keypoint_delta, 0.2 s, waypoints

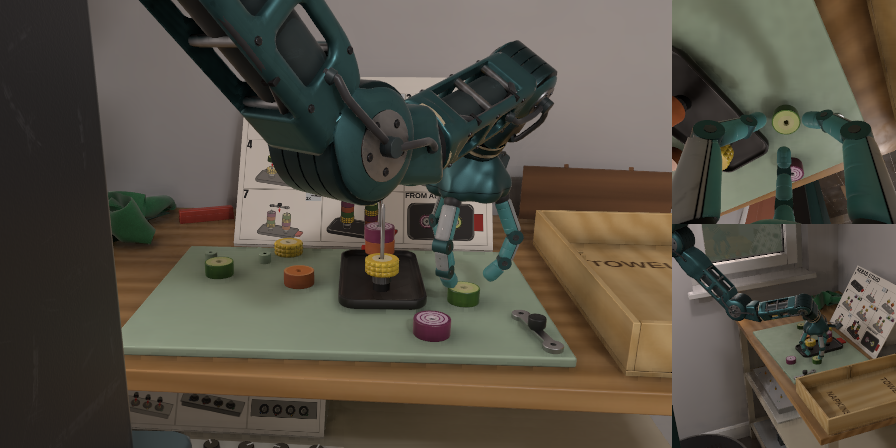R 159 274 736, 0 100 0, 40 0 -92, 49, tips 0 -33 152, 29 17 152, -29 17 152. Camera 331, 0 28 96, 100 0 0

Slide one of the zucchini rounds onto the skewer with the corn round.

R501502499498500504501500496t500500500i500500500m500500500
